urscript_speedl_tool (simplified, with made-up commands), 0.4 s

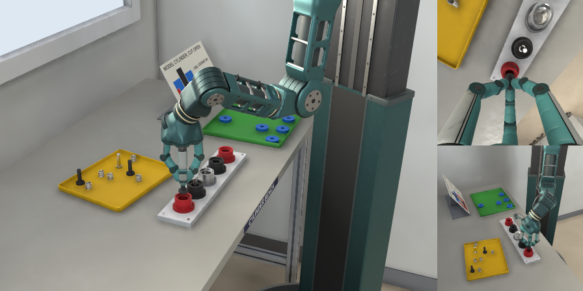R -77 659 1163, 0 100 0, 89 0 -45, 5, tips 0 -11 152, 9 5 153, -9 5 153. Base. Camera 1576, 0 45 90, 100 -1 0

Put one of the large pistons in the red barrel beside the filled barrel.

speedl(in_tool([-0.001, 0.000, 0.037, 0.00, 0.00, 0.00]), a=5)
rq_move(255)
set_thumb([0.000, 0.000, 0.000])
set_index([0.000, 0.000, 0.000])
set_middle([0.000, 0.000, 0.000])
set_base([0.000, 0.000, 0.000])
